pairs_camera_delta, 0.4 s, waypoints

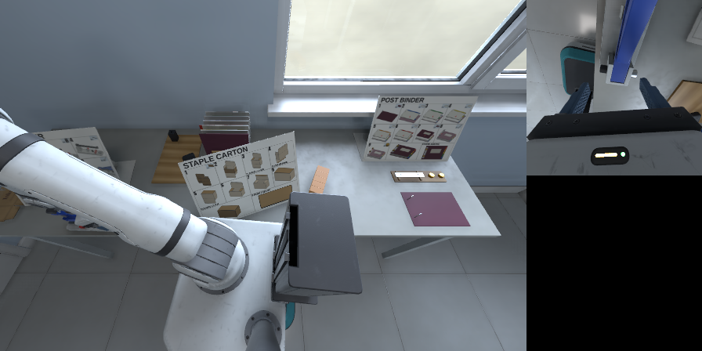R -542 151 725, 19 47 86, -25 -83 50, 82. Base. Head -85 58. Camera 793, 0 -53 -85

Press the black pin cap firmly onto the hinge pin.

position x=-4 y=+2 z=+17 rotation rx=-1.5 ry=-1.2 rz=+15.1 | head pan=+0.7 tilt=+0.1
